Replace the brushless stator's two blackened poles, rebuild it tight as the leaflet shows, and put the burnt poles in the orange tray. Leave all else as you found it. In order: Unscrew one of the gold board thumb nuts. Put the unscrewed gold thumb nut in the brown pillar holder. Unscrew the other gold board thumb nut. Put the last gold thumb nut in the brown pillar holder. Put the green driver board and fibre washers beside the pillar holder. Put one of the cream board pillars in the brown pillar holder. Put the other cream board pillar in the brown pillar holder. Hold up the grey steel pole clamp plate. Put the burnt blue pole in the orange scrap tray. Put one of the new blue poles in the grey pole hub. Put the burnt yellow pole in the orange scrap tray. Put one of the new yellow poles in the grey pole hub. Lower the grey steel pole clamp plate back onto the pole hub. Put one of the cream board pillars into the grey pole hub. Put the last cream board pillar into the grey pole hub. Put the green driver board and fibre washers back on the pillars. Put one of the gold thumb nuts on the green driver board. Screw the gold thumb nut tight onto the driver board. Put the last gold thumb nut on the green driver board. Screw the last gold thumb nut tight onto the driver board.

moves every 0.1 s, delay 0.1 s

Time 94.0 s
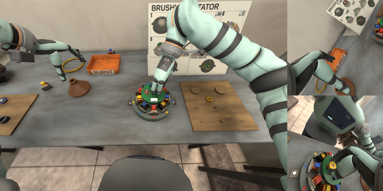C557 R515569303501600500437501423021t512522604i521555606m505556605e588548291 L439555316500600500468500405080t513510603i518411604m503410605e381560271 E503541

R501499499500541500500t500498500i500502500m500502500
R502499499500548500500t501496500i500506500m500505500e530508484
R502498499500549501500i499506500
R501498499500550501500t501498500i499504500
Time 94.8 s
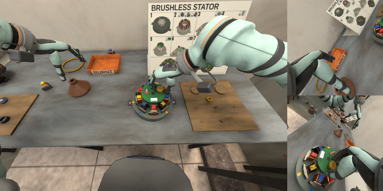C557 R515569303501600499416502554030t513518604i520561606m505561605e606541280 L439555316500600500468500405080t513510603i518411604m503410605e381560272 E503541

R500498498500549501500
R500498499501550500500
R500498499501550500500
R499498498500549500500
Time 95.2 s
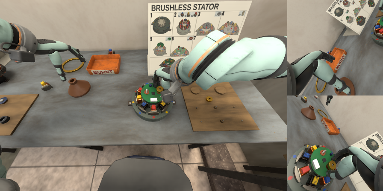C557 R515569303500600499466501594030t513518604i520561606m506561605e600528283 L439555316500600500468500405080t513510603i518411604m503410605e381560272 E503541

R499498498500549500500
R500498499500550499500
R500499498499549498500e443444488
R500499497499546498500e434430467
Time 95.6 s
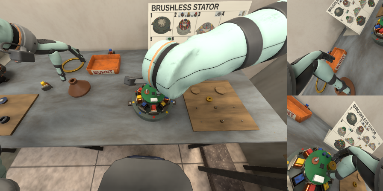C557 R515570303499600499548502588030t513518604i520561606m506561605e574500283 L439555316500600500468500405080t513510603i518411604m503410605e381560271 E503541

R501497498500544499500e427432452
R502495499501545499500e426452451
R501496500501547500500e428476459
R500497501501535501500e449492474
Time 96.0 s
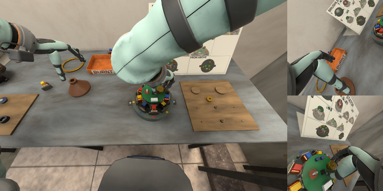C557 R516569303499600500593501536030t513518604i520561606m506561605e543478264 L440555316500600500468500405080t513510603i518411604m503410605e382560272 E503541

R500497501501515500500
hold
hold
hold
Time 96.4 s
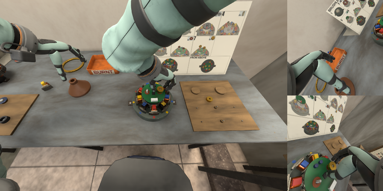C557 R516569303499600501597501523030t513518604i520561606m506561605e537478260 L440555316500600500468500405080t513510603i518411604m503410605e382560272 E503541

hold
Rt500503500i500496500m500497500
Rt500505500i500494500m500495500
R501499499500499500500i500494500
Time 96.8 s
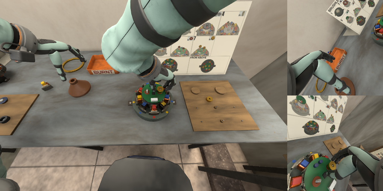C557 R516569303499600501597500523026t513520604i520558606m506558605e537478260 L440555316500600500468500405080t513510603i518411604m503410605e382560272 E503541

Rt500504500i500494500m500495500
R501499498500498500500t500499500m500495500
R501499498500497500500t500502499i500497499m500499499
R501499499500495500500t500509498i499495498m500497498
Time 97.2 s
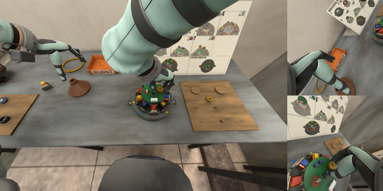C557 R516569303500600501596500526021t513521605i520554606m506555606e537478260 L440555316500600500468500405080t513510603i518411604m503410605e382560272 E503541

R500499499500490500500t501516496i499493498m499495498e513502508
R501498498500474501500t501517495i498492497m499494497
R502498499500459501500i498491497m500493497e538499510
R501498499500453500500i498490497
